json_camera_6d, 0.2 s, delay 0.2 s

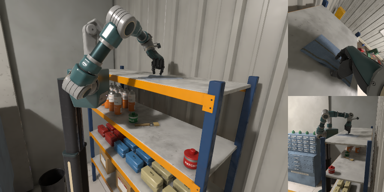R 82 -147 843, -3 97 24, 62 21 -76, 26, tips 15 19 124, 15 77 125, 6 44 73, -10 40 65, -21 39 59. Camera 1490, 3 -97 -24
{"arm": {"position": [0.082, -0.147, 0.843], "rotation": [0.785, -0.131, 0.605, 0.619, 0.207, -0.758], "gripper": 0.026, "thumb": [0.015, 0.019, 0.124], "index": [0.015, 0.077, 0.125], "middle": [0.006, 0.044, 0.073], "ring": [-0.010, 0.040, 0.065], "little": [-0.021, 0.039, 0.059]}}

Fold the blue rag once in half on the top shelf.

{"arm": {"position": [0.101, -0.133, 0.812], "rotation": [0.840, -0.109, 0.532, 0.542, 0.221, -0.811], "gripper": 0.027, "thumb": [0.015, 0.017, 0.124], "index": [0.015, 0.076, 0.125], "middle": [0.006, 0.044, 0.075], "ring": [-0.010, 0.040, 0.066], "little": [-0.021, 0.039, 0.060]}}
